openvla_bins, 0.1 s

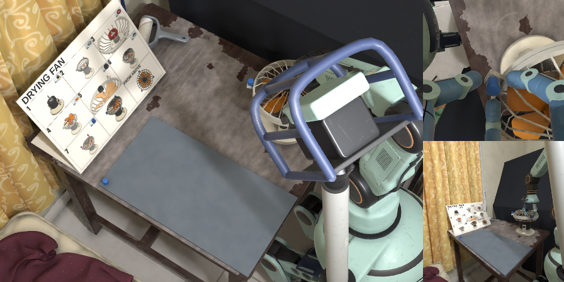R 247 -52 1706, 2 48 88, -27 -84 47, 31, tips 0 -23 147, 21 12 146, -20 12 146. Base. Camera 1664, -2 -48 -88

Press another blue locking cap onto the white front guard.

128 127 127 128 128 128 58 128 128 128 128 128 128 128 128 128 128 128 128
